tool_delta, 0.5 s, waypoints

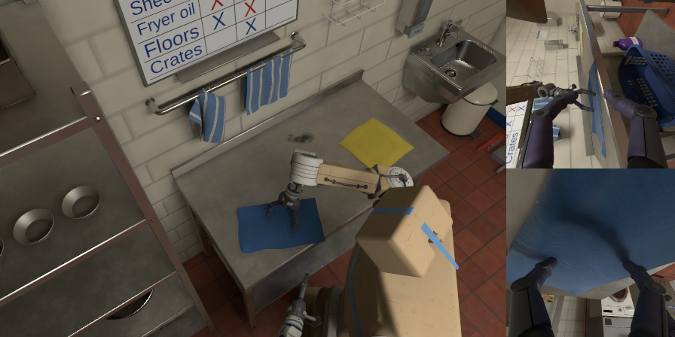R 64 1403 693, -29 89 -35, 77 0 -64, 103, tips 0 -61 146, 0 59 147. L 142 1367 442, 32 17 93, -5 99 -16, 39, tips 0 28 146, 0 -27 147. Camera 2299, -3 83 56, 100 3 0

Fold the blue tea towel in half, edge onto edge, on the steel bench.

R494513507514494524497t500502500i500499500 L500500500500500500501t500500500i500500500
